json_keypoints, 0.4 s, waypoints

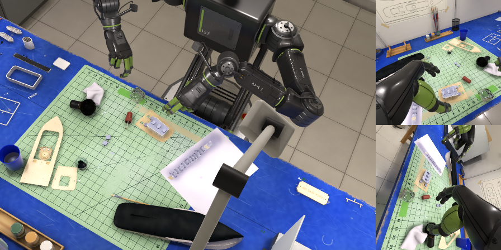R 416 -231 927, 29 -12 -95, 38 93 0, 62, tips 15 9 125, 23 87 125, 6 85 125, -10 40 66, -21 39 59. L 447 16 955, -5 -47 -88, -99 11 0, 80, tips 15 0 125, 23 -96 126, 6 -94 125, -10 -40 66, -21 -39 60. Camera 1150 333 2110, -48 -18 -86, -48 88 8
{"right": {"points": [381.9, -217.1, 1040.8, 400.9, -268.9, 926.6, 431.7, -193.0, 926.7], "thumb": [15.0, 8.8, 124.6], "index": [23.5, 86.6, 125.4], "middle": [5.9, 85.0, 125.1], "ring": [-10.3, 40.2, 65.9], "little": [-21.0, 39.0, 59.3]}, "left": {"points": [453.3, 72.6, 1060.5, 397.3, 21.5, 954.9, 496.7, 11.0, 954.6], "thumb": [15.2, 0.3, 124.6], "index": [23.4, -95.7, 125.7], "middle": [6.4, -93.7, 125.3], "ring": [-9.9, -40.2, 66.3], "little": [-21.3, -39.3, 59.8]}}

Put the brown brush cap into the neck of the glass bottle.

{"right": {"points": [388.7, -199.1, 1001.8, 430.6, -232.4, 890.8, 437.3, -176.2, 890.9], "thumb": [16.3, 28.1, 122.5], "index": [23.5, 74.1, 124.4], "middle": [5.9, 74.2, 123.7], "ring": [-10.0, 40.2, 63.4], "little": [-21.4, 39.1, 57.1]}, "left": {"points": [445.6, 67.6, 1030.5, 392.1, 5.5, 931.9, 481.7, -6.4, 932.2], "thumb": [15.3, -2.6, 124.4], "index": [23.4, -92.4, 125.3], "middle": [6.4, -90.9, 125.4], "ring": [-9.9, -40.2, 65.3], "little": [-21.5, -39.0, 59.7]}}
